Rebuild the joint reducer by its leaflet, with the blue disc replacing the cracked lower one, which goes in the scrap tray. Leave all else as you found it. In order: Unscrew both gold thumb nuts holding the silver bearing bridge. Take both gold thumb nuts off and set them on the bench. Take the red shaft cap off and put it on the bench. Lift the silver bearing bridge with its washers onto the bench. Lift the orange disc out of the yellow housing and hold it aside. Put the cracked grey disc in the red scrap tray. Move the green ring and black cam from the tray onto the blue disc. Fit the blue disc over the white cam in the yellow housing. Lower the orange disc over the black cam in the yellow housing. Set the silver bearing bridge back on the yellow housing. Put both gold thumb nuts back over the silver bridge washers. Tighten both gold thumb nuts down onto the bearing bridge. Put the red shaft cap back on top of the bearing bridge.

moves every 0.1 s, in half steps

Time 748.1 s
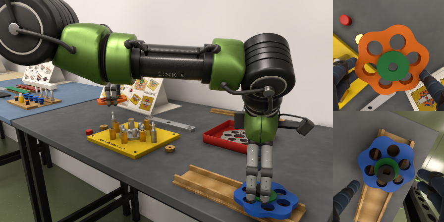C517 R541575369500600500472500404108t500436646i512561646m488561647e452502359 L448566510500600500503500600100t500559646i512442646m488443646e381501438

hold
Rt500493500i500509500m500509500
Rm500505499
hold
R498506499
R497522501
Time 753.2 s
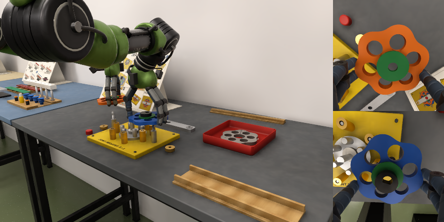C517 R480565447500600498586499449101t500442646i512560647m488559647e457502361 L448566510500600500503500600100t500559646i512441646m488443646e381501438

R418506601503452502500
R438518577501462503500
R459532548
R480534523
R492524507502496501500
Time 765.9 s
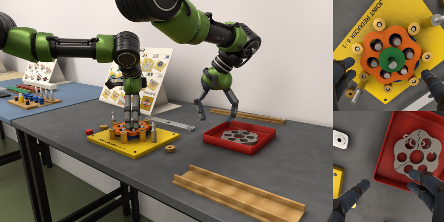C517 R535570454500600501596500471061t500462646i512540647m488538647e492488392 L472571464499600501503499600112t500566645i512436646m488436646e388501434

Rt500505500i500489500m500495500 L529446571500534500500
Rt500505500i500495500m500495500 L542468604498550499500
Rt500502500m500499500 L549484624498560499500
Rt500506499i500497499m500495499 L554492636499566497500
Rt500501500m500498500 L553498638500568496500
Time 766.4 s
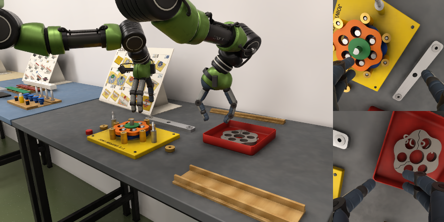C517 R535570454500600501596500471044t500470646i512531647m488531647e492488392 L480564482498600499535501594113t500566645i512436646m488436646e393499438

Ri500498500 L551508630502564497500
L544522617502556497500
L532542585502540497500
L519558552502526497500
L508564523
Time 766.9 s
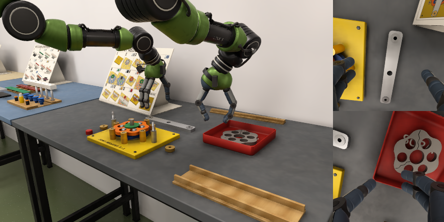C517 R535570454500600501596500471042t500470646i512529647m488529647e492488392 L488570503499600500565501576113t500566645i512436646m488436646e403495449

L502558508
L497540501
L498520499
hold
hold
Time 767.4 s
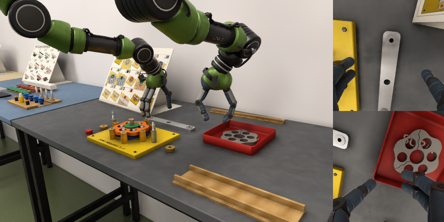C517 R535570454500600501596500471042t500470646i512529647m488529647e492488392 L489578504500600500567500575113t500566645i512436646m488436646e406494450

hold
hold
L499500497t500491500i500510500m500509500
L500500496t500488500i500513500m500513500
L503502495t500488500i500513500m500513500
L503502495t500488500i500513500m500513500
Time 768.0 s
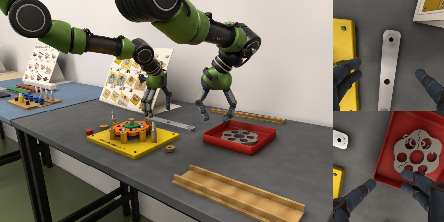C517 R535570454500600501596500471042t500470646i512529647m488529647e492488392 L489578504500600500567500575088t500554645i512448646m488449646e406494450

L504502493t500488500i500513500m500513500
L504500493t500488500i500513500m500513500
L504500493t500488500i500512500m500512500
L503500495t500497500i500502500m500502500
L503500495t500492499i500506500m500506500
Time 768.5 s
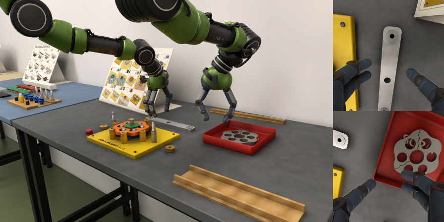C517 R535570454500600501596500471042t500470646i512529647m488529647e492488392 L490579503500600500567500575059t500539645i512463646m488463646e407493450

L503500495t500499500i500501500m500501500
L505502496t500492499i500506500m500506500
L503502495t500499500i500501500m500501500
L503502495t500494500i500504500m500504500
L504500493t500501500i500499500m500499500
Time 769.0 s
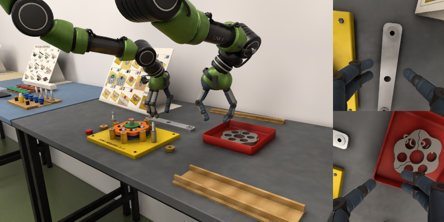C517 R535570454500600501596500471042t500470646i512529647m488529647e492488392 L492579502500600500567500575048t500533645i512467646m488467646e408493450

L504500493
L504500493t500503500
L503502495
L503502495
L503502495
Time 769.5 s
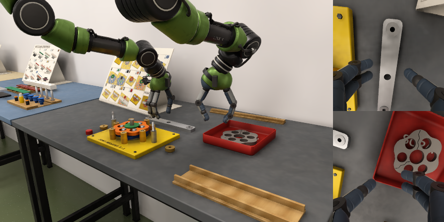C517 R535570454500600501596500471042t500470646i512529647m488529647e492488392 L493580501500600500567500575052t500535645i512466646m488466646e409493450

L505504491
L519514479497500501500
L535526467
L534538469
L523542479
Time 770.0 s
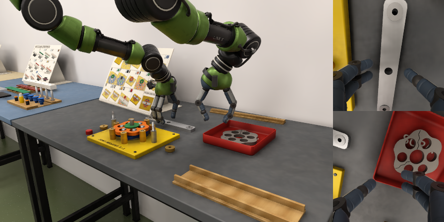C517 R535570454500600501596500471042t500470646i512529647m488529647e492488392 L498585497500600499567501575052t500535645i512466646m488466646e415490451

L509532489
hold
hold
hold
hold
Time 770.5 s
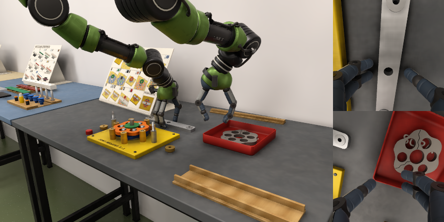C517 R535570454500600501596500471042t500470646i512529647m488529647e492488392 L499587496500600499567501575052t500535645i512466646m488466646e419487453

L497502498t500500501
hold
Li500500501
hold
Lt500496500i500504500m500504500
Lt500495500i500505500m500505500
hold
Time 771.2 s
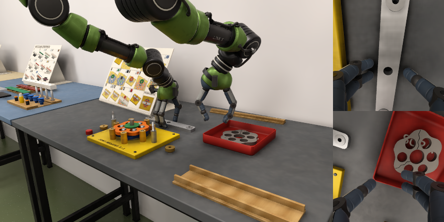C517 R535570454500600501596500471042t500470646i512529647m488529647e492488392 L499587496500600500567500575048t500533646i512468647m488468646e419487453

Lt500495500i500505500m500505500
Lt500495500i500505500m500505500
Lt500495500i500505500m500505500
Lt500495500i500505500m500505500
Lt500495500i500505500m500505500
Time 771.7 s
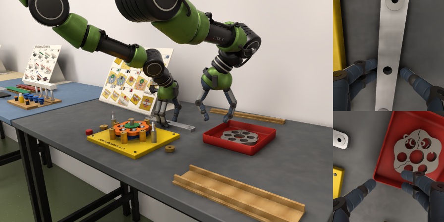C517 R535570454500600501596500471042t500470646i512529647m488529647e492488392 L499587496500600500567500575037t500528646i512474647m488474647e419487453

Lt500495500i500505500m500499500
Lt500495500i500505500
Lt500495500i500501500m500498500
Lt500497499i500503499m500504499
Lt500492497i500507498m500508498
Lt500488495i500511496m500511497
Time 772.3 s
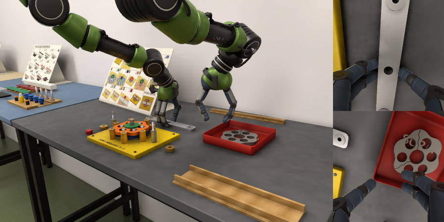C517 R535570454500600501596500471042t500470646i512529647m488529647e492488392 L499587496500600500567500575031t500524645i512476647m488476646e419487453

L492500498t500488496i500511497
L494486499m500509498
L494470499
L496446500
L498428499
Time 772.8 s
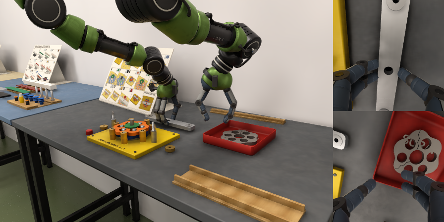C517 R536571454500600501596500471042t500470646i512529647m488529647e492488392 L499584496500600499566501575029t500523645i512477646m488477646e416489451

L497418498
L495416497
L488418489
L474426476
L457446455
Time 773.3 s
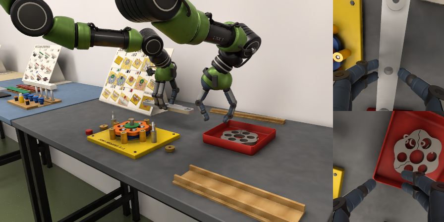C517 R535570454500600501596500471042t500470646i512529647m488529647e492488392 L497569495500600499567500575029t500523645i512477646m488477646e408494447

L438468435
L424486423
L418494417
L417496416
L419498415
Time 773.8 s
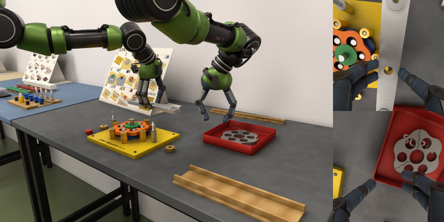C517 R535570453500600501596500471042t500470646i512529647m488529647e492488392 L484565481500600500567500575029t500523645i512477646m488477646e391500438

L420498418
L424498423
L437502437
L452506450500500500500
L471504470
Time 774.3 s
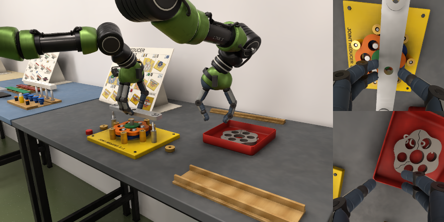C517 R535570454500600501596500471042t500470646i512529647m488529647e492488392 L470566467500600500567500575029t500523645i512477646m488477646e375502432

L484502484
hold
hold
hold
hold
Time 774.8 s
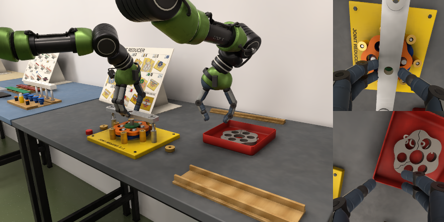C517 R535570454500600501596500471042t500470646i512529647m488529647e492488392 L469566465500600500566500575029t500523645i512477646m488477646e373502432

hold
hold
L497498498
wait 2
L502500497
L505502496
L505506496
L501508498
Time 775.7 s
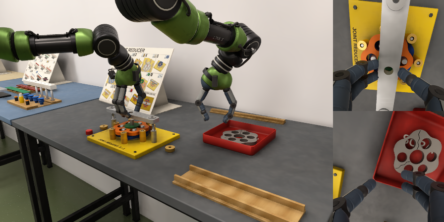C517 R535570454500600501596500471042t500470646i512529647m488529647e492488392 L469567464500600499567500575029t500523645i512477646m488477646e373502432

L498512499
L498512499
hold
hold
L498500499t500490497i500511497m500510497
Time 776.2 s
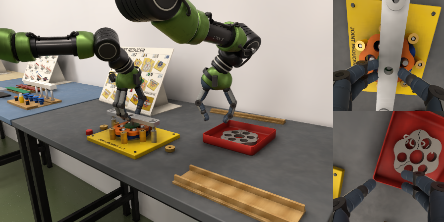C517 R535570454500600501596500471042t500470646i512529647m488529647e492488392 L469569464500600499566500575029t500523645i512477646m488477646e374502432

hold
hold
hold
L498504499
L498510499
L498516499
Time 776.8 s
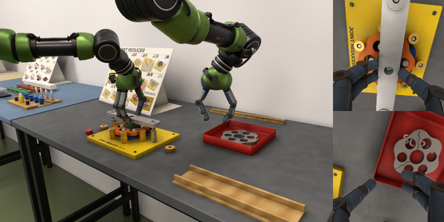C517 R535570454500600501596500471042t500470646i512529647m488529647e492488392 L469571464500600500567500575029t500523645i512477646m488477646e374502432

L498520499
L498522499
L498520499
L497514498
L498506499
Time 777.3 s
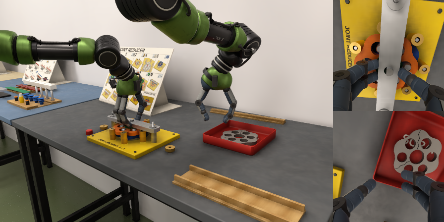C517 R535570454500600501596500471042t500470646i512529647m488529647e492488392 L469574464500600499566500575029t500523645i512477646m488477646e375502432

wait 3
Lt500495499i500505499m500505499
Lt500501500i500501500m500501500
Lt500502500i500499500m500498500
L498498499t500503500i500497500m500497500
L498480499500498500500t500503500i500496500m500496500
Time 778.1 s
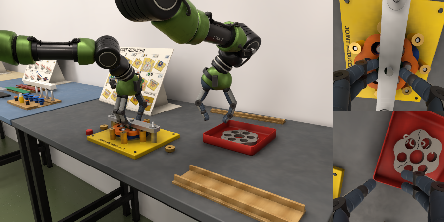C517 R535570454500600501596500471042t500470646i512529647m488529647e492487392 L469574464500600499566500575034t500526645i512475647m488475646e375502432

R498498499500494500500 L499460502500490500500
R496498500498472499500 L497446510500462500500t500502500i500497500
R494498503499442497500 L498446520500428500500i500498500m500498500
R491498504499408497500 L501456531500398500500t500501500
R492498507499382497500 L503470539498378499500t500501500i500499500
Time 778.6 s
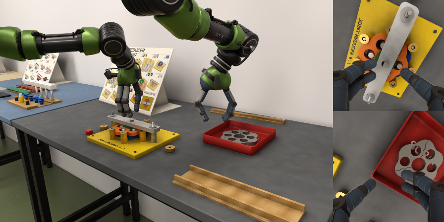C517 R535571454501600501600499504042t500470646i512529647m488529647e494485396 L469566467500600499533501594040t500529645i512472647m488472646e378502433

R489498507499364497500 L508482543499370497500
R486498508498358499500 L512490548498366495500
R484496507500354500500 L517494551498366492500
R484496507500354500500 L522494554498366487500
R485494506501354498500 L529494558495368484500
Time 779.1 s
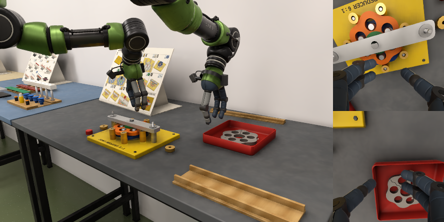C517 R533571456501600503553497585042t500470646i512529647m488529647e494479406 L473564477508600499446505584041t500529645i512471647m488471646e394499437

R485496506501354498500 L536494562494368478500
R485496506501352498500 L537492565491366474500
R485498506501352498500 L536492566491364472500
R486498504501352498500 L530492565488362473500
R488498505501354498500 L522494563485358473500
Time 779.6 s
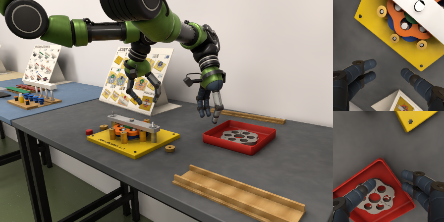C517 R531571458497600505457494590042t500470646i512529647m488529647e482487402 L481563490524597508403523508041t500530645i512471647m488471646e406494447

R488496505501354498500 L510494556482356478500
R488496505501354498500 L500496548480356482500
R488498505500354500500 L487498539476356489500
R488498505500354500500 L475500532473356494500
R490500506502354501500 L466502527470356499500
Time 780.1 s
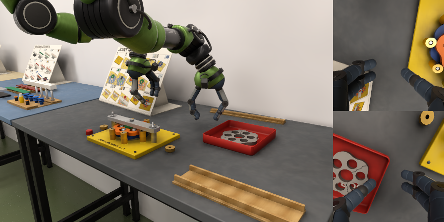C517 R529571460493600500401493513042t500470646i512529647m488529647e473495390 L480563499520596517444526422041t500530645i512471647m488471646e408492455

R490506506502360501500 L460502521471358502500
R495520504503388499500 L456504517472362505500
R496532502503422499500 L455504514473366508500
R499528502503456499500 L460504514475366507500
R498518499 L467502518481366505500
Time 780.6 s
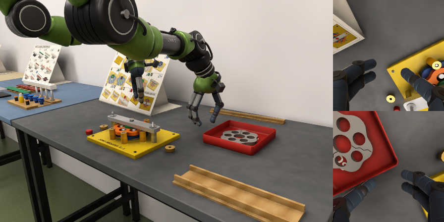C517 R528575460493600496413492452042t500470646i512529647m488529647e471497383 L472564503503599511531509406041t500530645i512471647m488471646e402494457

L472500521486366504500
L477500524491366504500
L484504528494364503500
L489510531497364501500
L495520534497364501500
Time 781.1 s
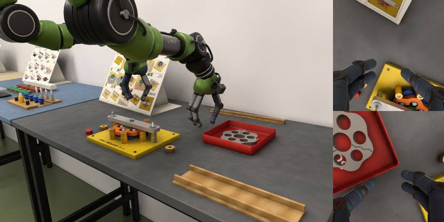C517 R528575460494600496414493450042t500470646i512529647m488529647e471497383 L468565508493600503591507459041t500530645i512471647m488471646e395497453

L496532535500372500500
L498548529501398498500
L500560521503428499500
L499564511503458499500
L500560504
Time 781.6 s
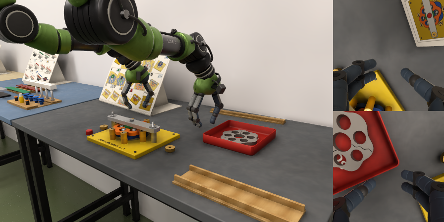C517 R528576460493600496414493450042t500470646i512529647m488529647e471497383 L468576513493600497596507525041t500530645i512471647m488471646e394497452

L498542499
hold
L499508497
hold
hold
hold
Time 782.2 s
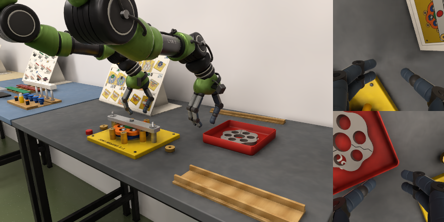C517 R528576460493600496414492450042t500470646i512529647m488529647e471497383 L468580513493600498596507527041t500530645i512471647m488471646e395497453

hold
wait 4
B496501500
B485503500
B470506500
L492494493 B457509500
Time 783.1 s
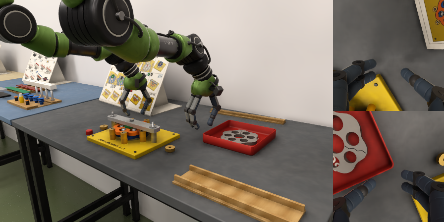C517 R524577457493600496414492450042t500470646i512529647m488529647e465497379 L464581510493600498596508527041t500530645i512471647m488471646e390497449

B449510500
R490492494 B446511500
B450510500
B459508500
B473505500
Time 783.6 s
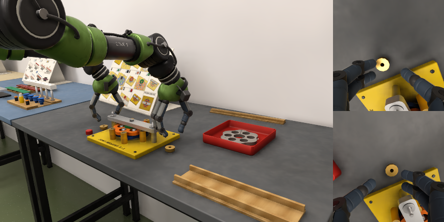C517 R500574439494600497413493450042t500470646i512529647m488529647e444497363 L440579492494600498596506527041t500530645i512471647m488471646e369497433

hold
hold
hold
hold
hold
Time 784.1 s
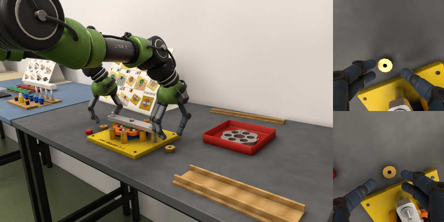C517 R500576440493600496414492450042t500470646i512529647m488529647e443497362 L441581493493600498596508527041t500530645i512471647m488471646e367497432

hold
hold
hold
hold
hold
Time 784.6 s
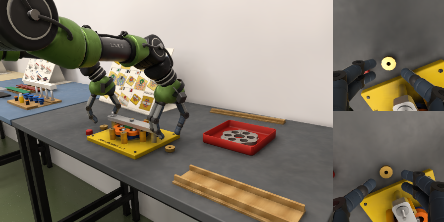C517 R499575439494600496414493450042t500470646i512529647m488529647e442497361 L439580491493600498596507527041t500530645i512471647m488471646e366497431

hold
hold
hold
R498518496 L493510496
R498540495501502498500 L490526497
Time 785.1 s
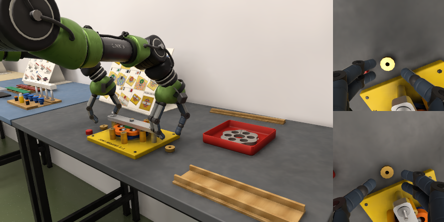C517 R499576439493600496413493450042t500470646i512529647m488529647e442497361 L440580492493600498596507527041t500530645i512471647m488471646e366497431

R500560496 L492536498
R499562497 L494538499
R498544499 L497528498
R498524499
hold
